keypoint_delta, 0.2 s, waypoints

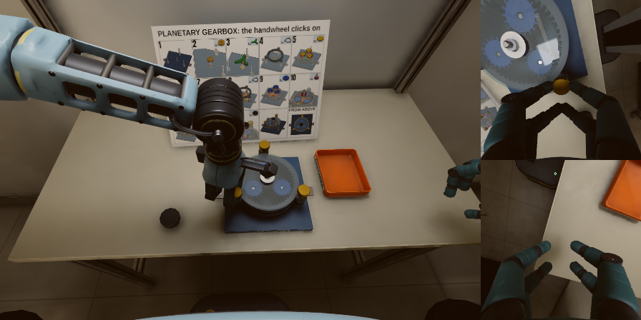R 424 399 185, 0 100 0, -37 0 93, 27, tips 19 -22 131, 19 22 131, -19 22 131, -19 -22 131. L -28 441 226, 0 100 0, -30 0 -96, 19, tips 19 18 130, 19 -17 130, -19 -3 128, -19 6 128. Base. Head -1 56. Camera 536, 0 83 56, 100 0 0

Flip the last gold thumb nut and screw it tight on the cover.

R499500500t500500500m500500500r500500500 L501499505498501517501501483t499471485i500540473m500532473r500467474 B500500500
